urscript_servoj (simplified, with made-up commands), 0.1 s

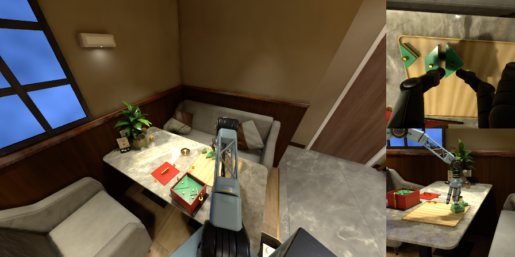R joints 48 69 3 59 -4 52 111, 660 -633 107, 0 0 -100, -91 -41 0, 24, tips 0 -25 175, 30 122 159, 0 23 178, -30 125 157. Torso joints 601. Base. Camera 12 150 1023, 67 -50 -55, -60 -80 0
servoj([0.8397, 1.1998, 0.0583, 1.0308, -0.0678, 0.9120, 1.9448])
rq_move(215)
set_thumb([0.000, -0.025, 0.175])
set_index([0.030, 0.122, 0.159])
set_middle([0.000, 0.023, 0.178])
set_ring([-0.030, 0.125, 0.157])
set_torso([0.601])
set_base([0.000, 0.000, 0.0000])

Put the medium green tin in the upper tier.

servoj([0.8400, 1.2055, 0.0579, 1.0268, -0.0676, 0.9102, 1.9439])
set_index([0.030, 0.125, 0.156])
